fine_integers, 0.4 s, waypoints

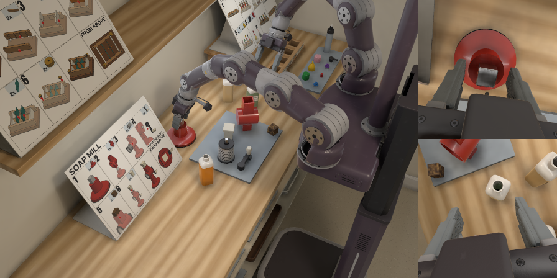R 438 -289 203, 8 49 -87, 99 -17 0, 74. L 640 60 90, 26 1 -97, 2 -100 0, 58. Base. Camera -113 1181 1307, 35 -62 -70, -88 -48 -1
43834,-28917,20294,-20977,-17731,-5608,7400,64007,6013,9049,-31083,-290,-4135,5800,0,0,0

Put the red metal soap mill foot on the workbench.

43856,-28909,20286,-20975,-17729,-5604,7400,64040,5988,8982,-31076,-291,-4109,1800,0,0,0
